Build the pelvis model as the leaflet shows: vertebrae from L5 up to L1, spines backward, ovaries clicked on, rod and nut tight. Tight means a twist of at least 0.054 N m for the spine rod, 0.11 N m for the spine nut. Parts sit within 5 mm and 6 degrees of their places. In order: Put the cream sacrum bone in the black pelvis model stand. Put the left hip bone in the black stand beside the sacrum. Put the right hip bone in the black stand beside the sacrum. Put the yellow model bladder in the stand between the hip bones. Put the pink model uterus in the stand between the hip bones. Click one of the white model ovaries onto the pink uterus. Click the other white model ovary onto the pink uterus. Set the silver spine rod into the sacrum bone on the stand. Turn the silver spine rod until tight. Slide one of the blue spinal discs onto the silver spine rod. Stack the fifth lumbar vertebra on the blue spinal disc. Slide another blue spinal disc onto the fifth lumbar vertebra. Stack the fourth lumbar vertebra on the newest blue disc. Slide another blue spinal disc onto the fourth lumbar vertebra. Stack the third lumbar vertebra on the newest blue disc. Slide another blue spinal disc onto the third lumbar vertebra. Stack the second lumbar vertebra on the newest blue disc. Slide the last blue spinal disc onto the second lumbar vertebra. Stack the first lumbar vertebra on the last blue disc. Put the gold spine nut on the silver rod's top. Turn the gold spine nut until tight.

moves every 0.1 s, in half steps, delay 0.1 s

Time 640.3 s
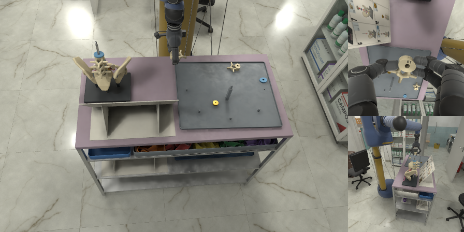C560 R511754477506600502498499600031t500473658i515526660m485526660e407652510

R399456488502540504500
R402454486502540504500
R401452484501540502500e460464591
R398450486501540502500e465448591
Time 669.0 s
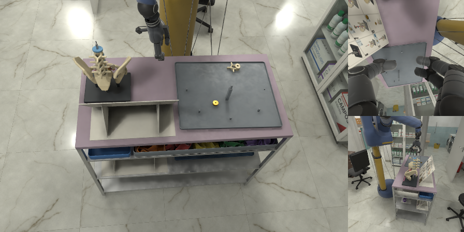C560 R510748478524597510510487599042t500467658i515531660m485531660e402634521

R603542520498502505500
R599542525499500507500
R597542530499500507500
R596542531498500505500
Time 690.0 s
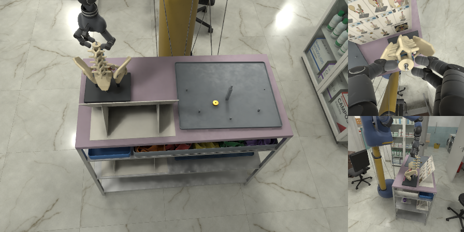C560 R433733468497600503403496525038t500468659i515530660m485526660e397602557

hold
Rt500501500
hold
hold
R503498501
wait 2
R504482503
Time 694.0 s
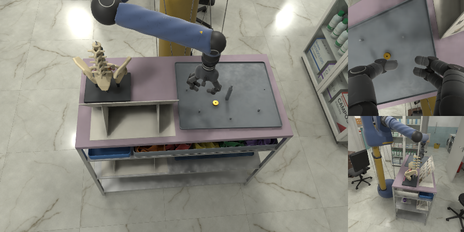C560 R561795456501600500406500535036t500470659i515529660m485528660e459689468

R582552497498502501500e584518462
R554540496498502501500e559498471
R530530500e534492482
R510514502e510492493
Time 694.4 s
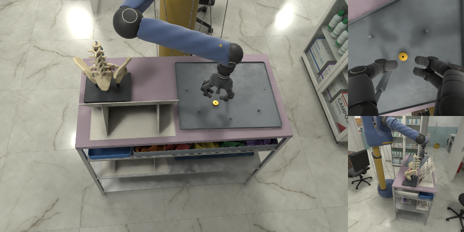C560 R576806455499600500407499537036t500470659i515529660m485528660e474691462

hold
hold
hold
R502498504
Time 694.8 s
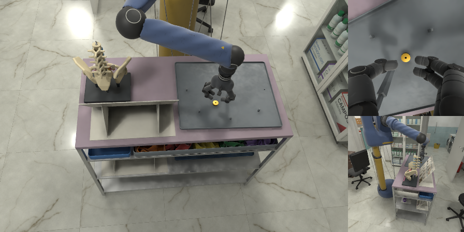C560 R576807455500600500407500537036t500470659i515529660m485528660e474691462

hold
R500498504
R498496505
R498496505
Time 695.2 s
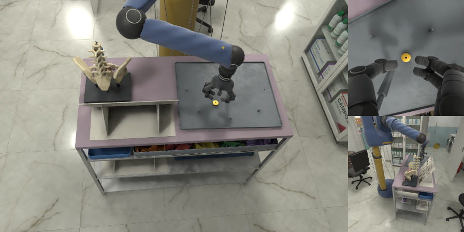C560 R576807455500600500407500537036t500470659i515529660m485528660e474691462

hold
hold
hold
R501512502
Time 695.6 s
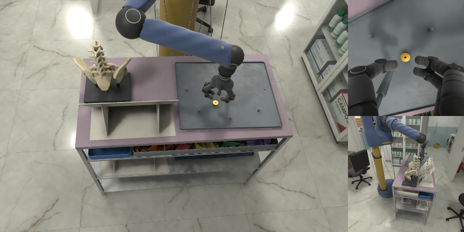C560 R576807455500600500407500537036t500470659i515529660m485528660e474691462

R501528502
R500544504
R500552504
R500546504
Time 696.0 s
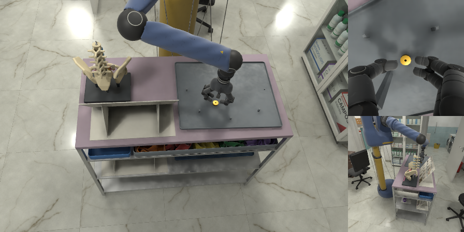C560 R576816455499600500407499537036t500470659i515529660m485528660e475695462

R502528504
R499512503
hold
hold
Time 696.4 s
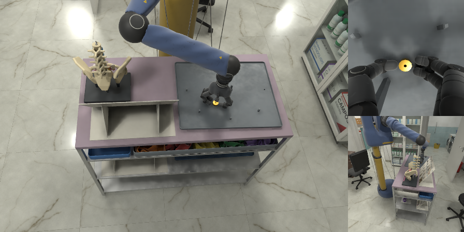C560 R576821455500600500407500537036t500470659i515529660m485528660e476697463

Rt500504499i500496500m500496500
Rt500505499i500495500m500495500
Rt500505500m500495500
Ri500495500m500495500
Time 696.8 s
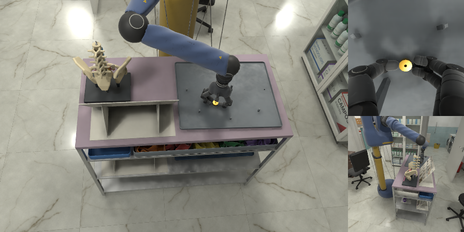C560 R576821455500600500407500537028t500474658i515525660m485524660e475697463

Rt500502500i500495500m500495500
Rt500502500i500495500m500495500
Rt500503500i500495500m500495500
Rt500499500i500500501m500495500
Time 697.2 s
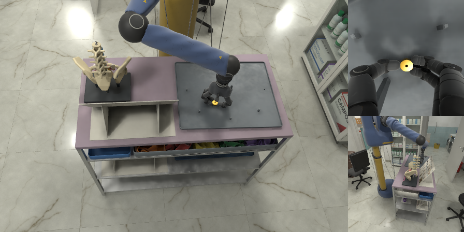C560 R576821455500600500407500537021t500476659i515520660m485519660e475697463

Rt500501498i500499499m500499499
Rt500504497i500497498m500498498
Rt500507497i500496498m500497498
Rt500504498m500497498
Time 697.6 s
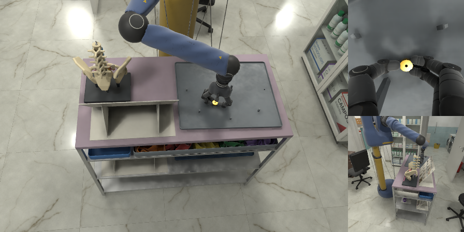C560 R576821455500600500407500537019t500477658i515519660m485518660e475697463

Rt500505499i500495499m500496499
hold
Ri500495498m500495498
Rt500506498
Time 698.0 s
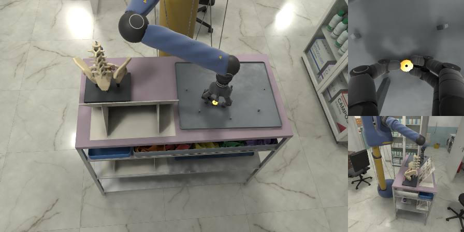C560 R576821455500600500407500537019t500477658i515519660m485518660e475697463

hold
Ri500495498
hold
Rm500495498
Rt500506497
Ri500494497
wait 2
R499488503t500507497m500494497
R499478503
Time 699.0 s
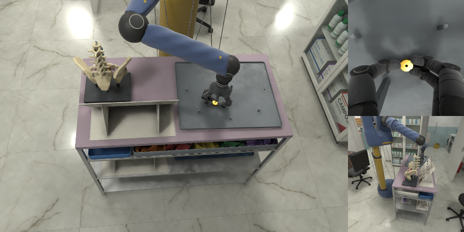C560 R576821455500600500407500537018t500478658i515519660m485518660e475697463

R499466503
R499460503
R499464503
R499474503
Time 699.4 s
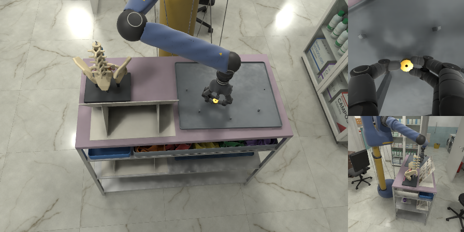C560 R576814455500600500407500537018t500478658i515519660m485518660e474694463

hold
R501494502
hold
hold
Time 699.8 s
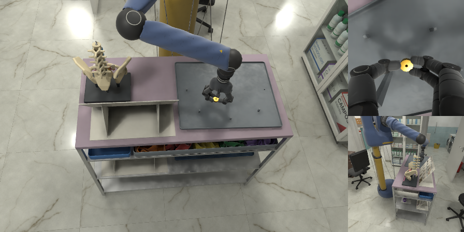C560 R576812455500600500407500537018t500478658i515519660m485518660e474693462

R493484504
R482470505500498500500
R460452505502496499500
R438438508502494499500
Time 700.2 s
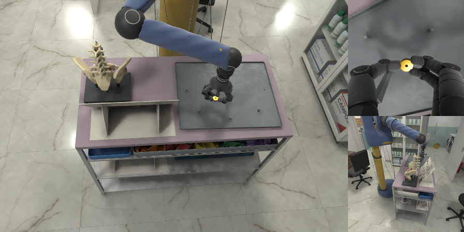C560 R573808455500600500407500536018t500478658i515519660m485518660e469689463

R422428507502494499500
R416426508502496499500
R412430508502496499500
R410432509502494499500
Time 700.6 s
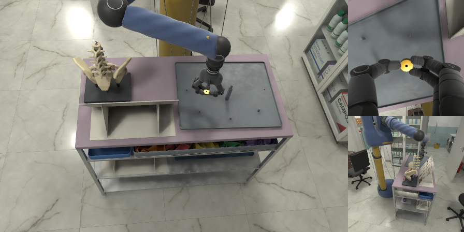C560 R556793456501600500405501532018t500478658i515519660m485518660e451676470

R409432512503494501500
R410428514503494501500
R411426516502494499500
R410428518502494499500
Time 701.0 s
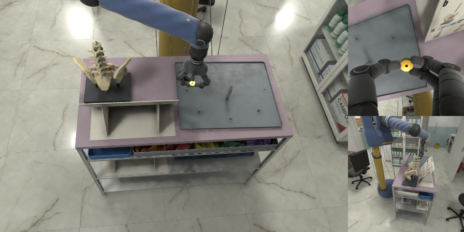C560 R536779458501600501404501528018t500478658i515519660m485518660e432661481

R413432519503496501500
R415432518503496501500
R415434515502494499500
R414436514502494499500e438440580
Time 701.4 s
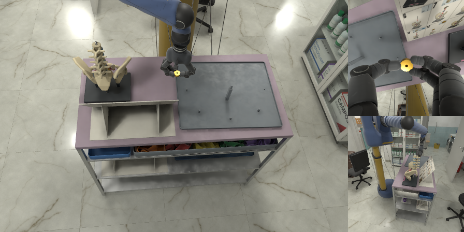C560 R517765461502600502403501524018t500478658i515519660m485518660e417645497

R411434511501494502500
R411432511
R411434511500496500500
R410436509500494500500
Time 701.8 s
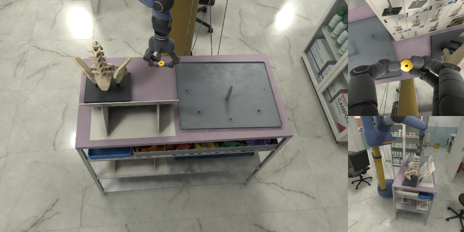C560 R498751463502600502402501521018t500478658i515519660m485517660e405633515

R409440512501494502500
R405442514501494502500e466456590
R403444513500494500500e470460593
R401446514500494500500e475460590
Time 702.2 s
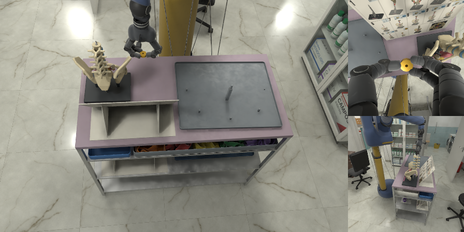C560 R477738465502600502401501516018t500478658i515519660m485517660e397623535

R401448514499494503500e480460583
R400448512499494503500e485464578
R404450510499494503500e490468571
R407456508499494503500e494470562
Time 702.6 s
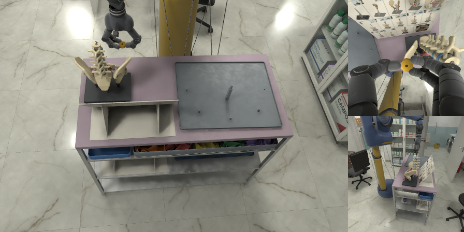C560 R458729466501600501401501512018t500478658i515519660m485517660e394617550

R409466508499492503500e497474554
R415476506499492503500
R439492505499494503500e506468524
R465504503e512460505
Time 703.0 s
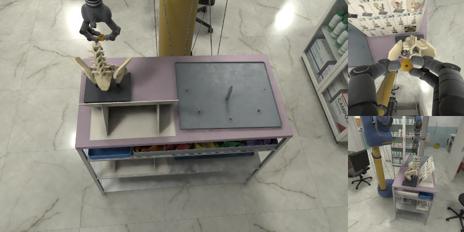C560 R436722468500600500400500506018t500478658i515519660m485517660e393608564

R488504502e510470497
hold
hold
hold
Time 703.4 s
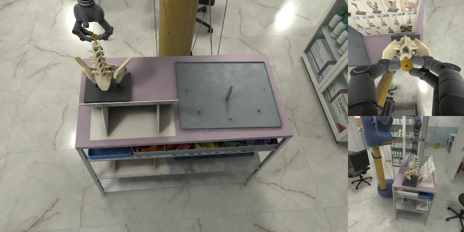C560 R433723468499600500400499505018t500478658i515519660m485517660e395604565

hold
hold
R504498500
R506498499
hold
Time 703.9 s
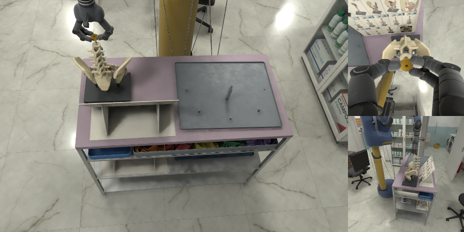C560 R433723468499600500400499505018t500478658i515519660m485517660e395604564

hold
hold
R503502501496498502500e503494496
R502508499494498501500e506486499
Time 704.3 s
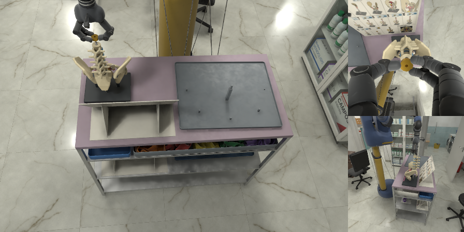C560 R434723467499600500400499505018t500478658i515519660m485517660e395603564

R501510502e509482495
R501510502e507484492
R501508502e504492491
R501510502
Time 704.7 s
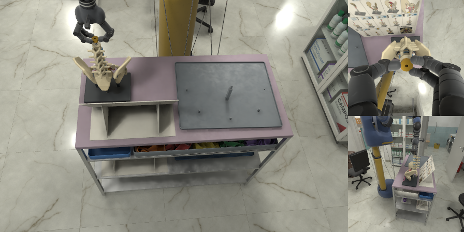C560 R433725467499600498400499504018t500478658i515519660m485517660e396600564

R500510504
R502508504
hold
hold
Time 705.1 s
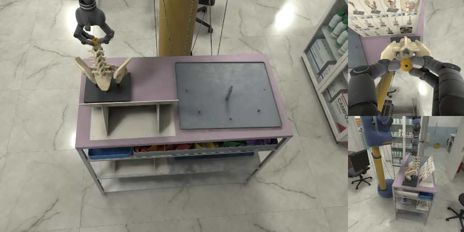C560 R433728468499600498400499504018t500477659i515519660m485517659e397600564

hold
R502498504498528501500
R503498501498556501500
R503496501500576500500e493524488
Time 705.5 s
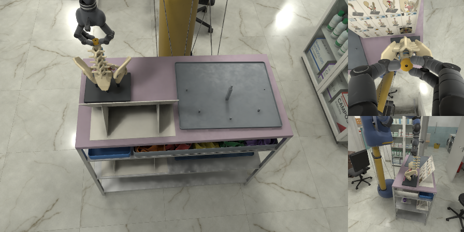C560 R433728468498600497402499518018t500477658i515519660m485517659e396601564

R502498499500590500500i500493496m500495498
R500498500500596500500e493528486
R501496502500596500500
R501498502500598500500e493524488
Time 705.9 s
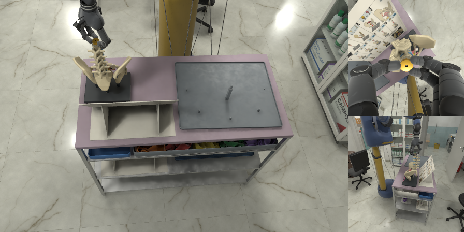C560 R433728467497600499427499568018t500477658i515518659m485517659e395605563

R501498502500598500500
R501496502500596500500e494522489
R501498502500596500500
R501498502502596499500e493526488
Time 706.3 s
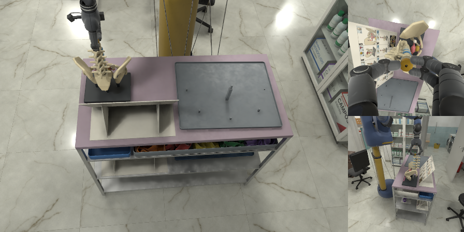C560 R433728467498600501501499600018t500477659i515518659m485517659e393610562

R501498502502596499500
R501498502500598500500e494526492
R501498502501596502500
R501496502500594500500e496522493
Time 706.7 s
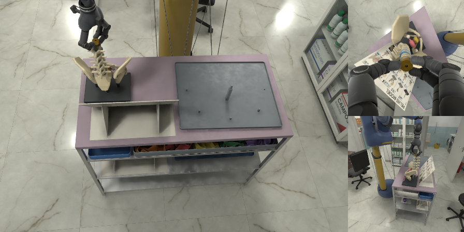C560 R433728467499600502567499575018t500478658i515518659m485517659e392614562

R501496502500596500500
R502498504500596500500e495526498
R502496504500596500500
R502496504500598500500e494524501
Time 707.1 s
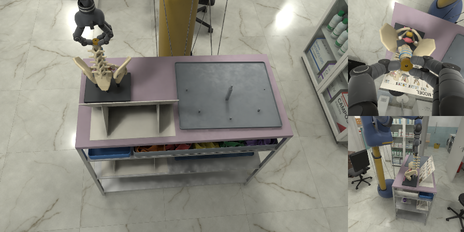C560 R432728467501600502598499521018t500478658i515518659m485517660e391617563

R502496504500596500500
R504496503500596500500e494522501
R504496503500596500500
R504496503499596498500e495526503
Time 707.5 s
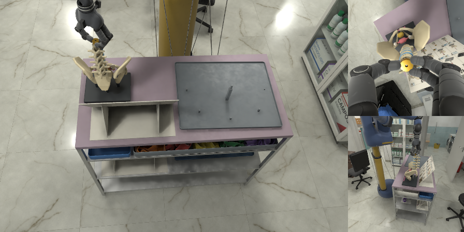C560 R433728468502600501582499443018t500478659i515518659m485517660e389622565

R504496503499598498500
R504496503500596500500
R504496503500596500500e498518496
R504496503500596500500
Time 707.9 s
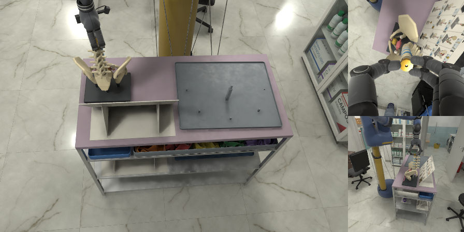C560 R433728468502600499524499403018t500478658i515518659m485517660e388626567

R504496503499596498500e497522499
R504496503500586500500e501494497
R503496501500572500500e511448494
R503496501500550500500e516434492
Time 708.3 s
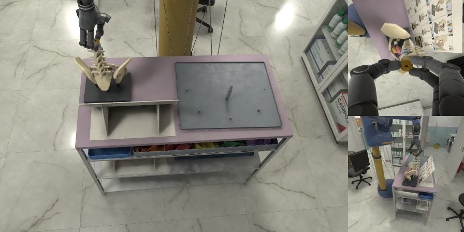C560 R433728468502600498458499409018t500478659i515518659m485517660e389623567

R504496503500524500500
R503496501
hold
hold
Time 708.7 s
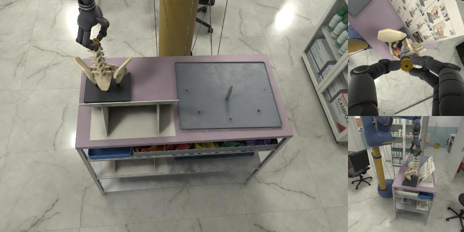C560 R433728468501600498443499418018t500478659i515518659m485517660e390618567

hold
Rt500505498i500495498m500496498
Rt500502499i500498499m500499499
Rt500499500i500501500m500501500
Rt500498500i500502500m500502500
Rt500497500i500503500m500503500
Rt500496500i500504500m500504500
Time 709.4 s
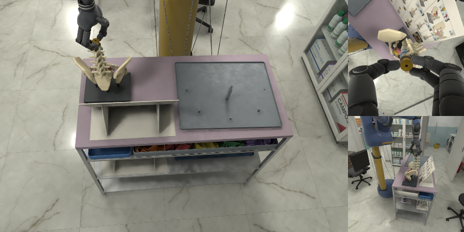C560 R433728468501600498444499417023t500475659i515521660m485520660e390618567

Rt500491500i500510500m500511500
Rt500494500i500508500m500509500
hold
hold
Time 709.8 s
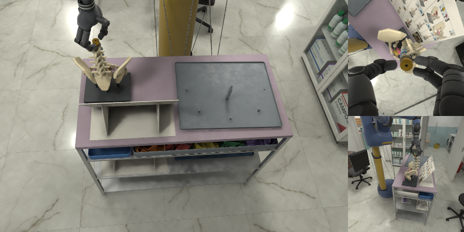C560 R433728468501600498444499417038t500468659i515529660m485528660e390618567

Rm500501500
hold
R503498501500496500500
R503498501500472500500
R503498501500446500500
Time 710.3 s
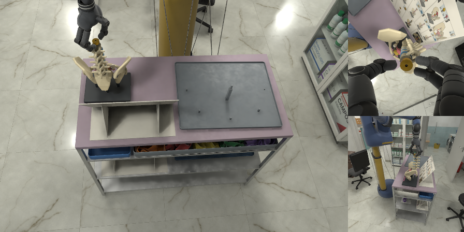C560 R433728468502600498452499413039t500468659i515530660m485530660e390618567

R503498501500426500500
R503496501500414500500e505486488
R502496499500408500500
R502496499500406500500
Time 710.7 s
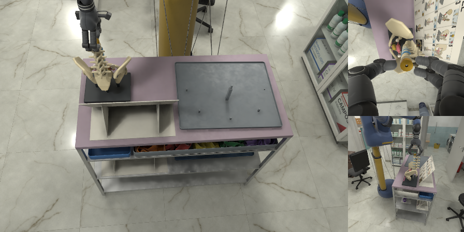C560 R433728468503600499511499401039t500468659i515530660m485530660e391614566

R503496501500404500500e508484485
R503496501498402501500
R503496501498402501500
R503496501501404502500e508484480
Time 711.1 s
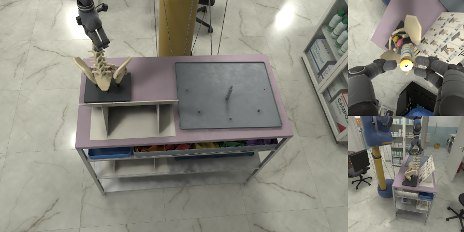C560 R433728468502600501575499433039t500468659i515530660m485530660e393608564

R504498498501404502500
R504498498498402501500
R503496501498402501500
R504494503500402500500e510480488
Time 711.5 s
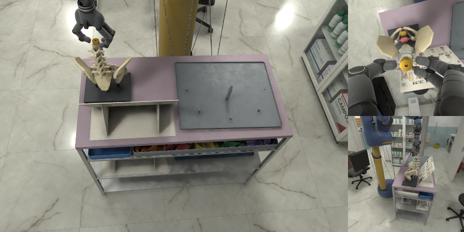C560 R432728467501600501600499491039t500468659i515530660m485530660e395605562

R504496503500404500500
R504498503500404500500e508484489
R504496503500402500500
R504496503499404498500
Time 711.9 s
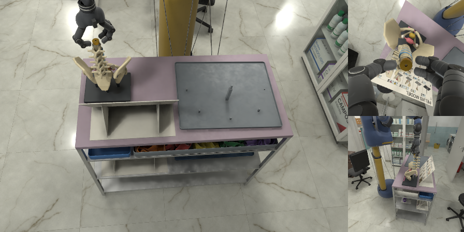C560 R433728467500600502574499567039t500468659i515530660m485530660e398598561

R502496504497402499500e509484495
R502496504498402501500
R502496504500404500500
R501496502500404500500e510482490
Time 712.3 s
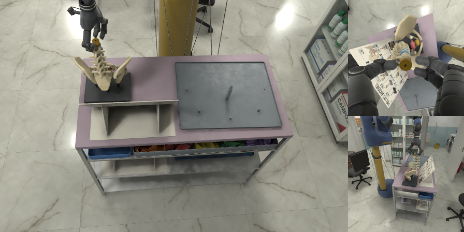C560 R433728468499600501510499599039t500468659i515530660m485530660e401592560

R501496502499404498500
R501496502499404498500
R501498502500404500500e511482487
R500498500500402500500
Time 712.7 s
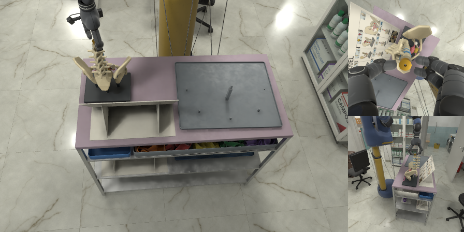C560 R433727468499600500449499586040t500468659i515530660m485530660e403588560

R502496499499412498500
R503496501499426498500t500503500i500499500m500498500
R504496503500454500500t500506500i500495500m500495500
hold
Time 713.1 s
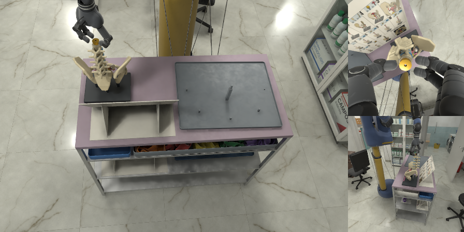C560 R433727468500600500408500539035t500471659i515529660m485528660e406583558

Rt500504500i500495500m500495500
Rt500502500i500495500m500495500
Rt500497500i500495500m500495500
Ri500495500m500495500
